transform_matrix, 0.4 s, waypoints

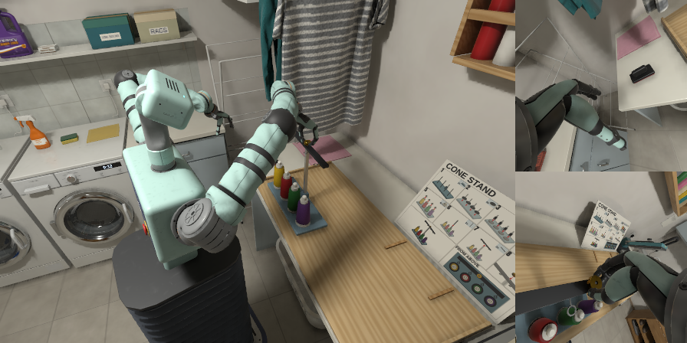R 532 16 319, 0 1 -100, 44 -90 -1, 19, tips 12 23 104, 20 55 105, 5 53 105. L 382 444 227, 0 0 -100, -94 -34 1, 81, tips 13 10 103, 18 -89 104, 3 -90 105. Base. Camera -52 -672 861, 38 70 -60, 86 -51 -6
right matrix: 0.897 0.442 -0.002 0.532 0.442 -0.897 0.005 0.016 0.000 -0.006 -1.000 0.319; gripper: 0.019; thumb: 0.012 0.023 0.104; index: 0.020 0.055 0.105; middle: 0.005 0.053 0.105
left matrix: 0.345 -0.939 -0.005 0.382 -0.939 -0.345 -0.003 0.444 0.001 0.006 -1.000 0.227; gripper: 0.081; thumb: 0.013 0.010 0.103; index: 0.018 -0.089 0.104; middle: 0.003 -0.090 0.105
base: 0.000 0.000 0.000

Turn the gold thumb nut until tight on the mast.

right matrix: 0.900 0.435 -0.003 0.532 0.435 -0.900 0.000 0.015 -0.002 -0.002 -1.000 0.319; gripper: 0.004; thumb: 0.015 0.032 0.102; index: 0.019 0.051 0.104; middle: 0.005 0.049 0.103
left matrix: 0.344 -0.939 0.003 0.382 -0.939 -0.344 0.000 0.443 0.001 -0.003 -1.000 0.227
base: 0.000 0.000 -0.001
